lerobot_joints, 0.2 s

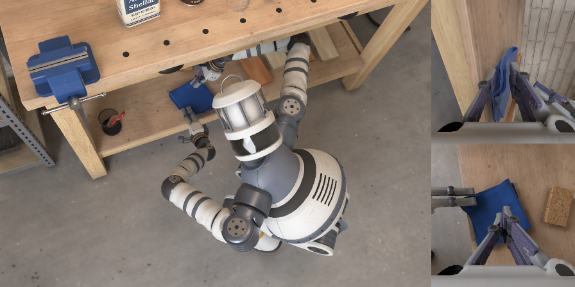R joints 139 85 72 114 86 48 -6, 509 -340 105, 38 26 -89, 57 -82 0, 0. L joints 115 -10 55 83 -18 55 -155, 502 -227 32, 66 -66 -35, 25 -25 94, 24. Torso joints 5. Camera 210 491 1664, 7 -37 -93, -92 -39 8
{"right_j1.pos": 139.3, "right_j2.pos": 84.6, "right_j3.pos": 72.5, "right_j4.pos": 114.3, "right_j5.pos": 86.2, "right_j6.pos": 48.3, "right_j7.pos": -5.6, "right_grip.pos": 0, "left_j1.pos": 114.8, "left_j2.pos": -9.8, "left_j3.pos": 54.7, "left_j4.pos": 82.6, "left_j5.pos": -17.9, "left_j6.pos": 55.1, "left_j7.pos": -155.0, "left_grip.pos": 20, "t1.pos": 5.4}

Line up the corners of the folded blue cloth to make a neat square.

{"right_j1.pos": 139.3, "right_j2.pos": 84.6, "right_j3.pos": 72.5, "right_j4.pos": 114.3, "right_j5.pos": 86.2, "right_j6.pos": 48.3, "right_j7.pos": -5.6, "right_grip.pos": 0, "left_j1.pos": 115.1, "left_j2.pos": -9.8, "left_j3.pos": 54.8, "left_j4.pos": 83.0, "left_j5.pos": -17.6, "left_j6.pos": 55.4, "left_j7.pos": -155.1, "left_grip.pos": 20, "t1.pos": 5.4}
